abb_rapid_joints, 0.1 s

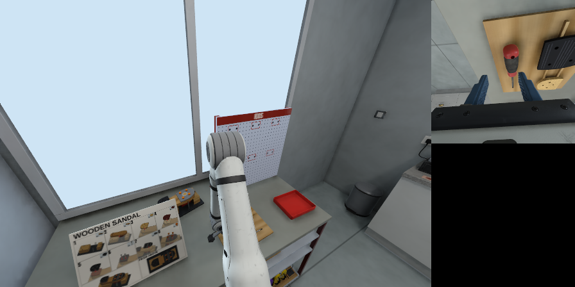R joints 13 35 141 -94 29 -11, 373 -183 94, -2 -49 -87, 100 0 -2, 52. Torso joints 560. Base. Camera 7 112 843, 82 -38 -43, -42 -91 0
MoveAbsJ [13.0,35.2,140.8,-93.8,29.1,-10.6], vmax, fine, tool0;
g_MoveTo 52.2;
Set_torso [559.8];
Set_base [0.0,0.0,0.0];

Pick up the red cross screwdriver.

MoveAbsJ [13.0,35.2,140.8,-93.9,29.1,-10.6], vmax, fine, tool0;
